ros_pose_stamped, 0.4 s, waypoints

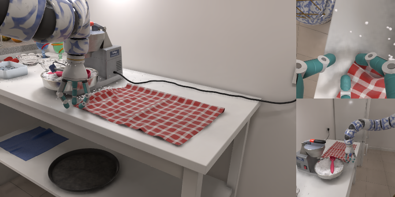R 485 -170 22, -10 2 -99, 97 -23 -10, 37, tips 0 -27 147, 23 13 147, -23 13 146. Camera -137 -893 406, 78 51 -36, 56 -83 3
pose: {position: {x: 0.4849, y: -0.1701, z: 0.0216}, orientation: {x: -0.782, y: -0.620, z: 0.033, w: 0.041}}
gripper: {position: 0.0373}
thumb: {thumb_x: 0.0000, thumb_y: -0.0268, thumb_z: 0.1467}
index: {index_x: 0.0228, index_y: 0.0133, index_z: 0.1467}
middle: {middle_x: -0.0231, middle_y: 0.0134, middle_z: 0.1463}

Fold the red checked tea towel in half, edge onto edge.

pose: {position: {x: 0.4855, y: -0.1713, z: 0.0159}, orientation: {x: -0.781, y: -0.622, z: 0.031, w: 0.040}}
gripper: {position: 0.0378}
thumb: {thumb_x: 0.0000, thumb_y: -0.0272, thumb_z: 0.1468}
index: {index_x: 0.0231, index_y: 0.0135, index_z: 0.1469}
middle: {middle_x: -0.0236, middle_y: 0.0136, middle_z: 0.1467}
